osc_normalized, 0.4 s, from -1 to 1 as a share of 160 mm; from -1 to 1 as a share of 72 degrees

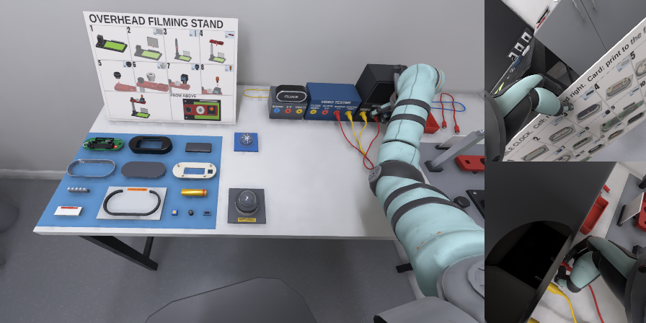R 553 -600 832, 43 33 -84, -24 -85 -46, 2, tips 15 28 90, 15 47 92, 6 38 52. L -128 631 768, 0 -1 -100, 0 -100 1, 0, tips 12 -38 104, 17 -48 105, 2 -47 105. Base. Head -14 46. Camera 154 -20 1319, 55 -17 -82, -24 -97 4

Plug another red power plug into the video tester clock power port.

[0.000, 0.000, 0.000, 0.000, 0.000, 0.000, 0.80, -0.009, -0.054, 0.008, -0.013, 0.047, 0.003, 0.000, 0.000, 0.000, 0.002, 0.000, 0.000, 0.000, 0.000, 0.000, 1.00, 0.000, 0.000, 0.000, 0.000, 0.000, 0.000, 0.000, 0.000, 0.000, 0.000, 0.000, 0.000, 0.000, 0.000]
